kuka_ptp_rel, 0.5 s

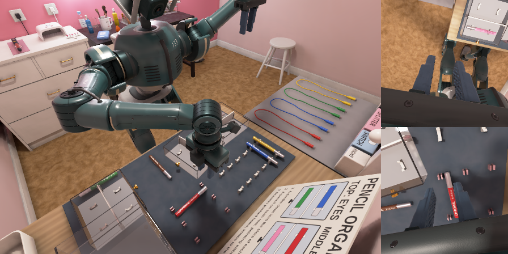R joints 105 31 -100 78 -76 89 -47, 540 -164 111, 0 2 -100, 100 5 0, 28. L joints 147 50 -101 102 -46 114 -122, 323 235 355, 0 0 -100, 0 -100 0, 28. Torso joints 254. Base. Camera 761 -393 599, -56 45 -70, 65 76 -3

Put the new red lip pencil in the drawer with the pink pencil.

R: PTP_REL {A1 -0.24, A2 0.24, A3 -0.34, A4 -1.71, A5 -0.79, A6 0.24, A7 -1.89}
L: PTP_REL {A1 0.00, A2 -0.06, A3 0.00, A4 -0.03, A5 0.02, A6 0.00, A7 0.02}
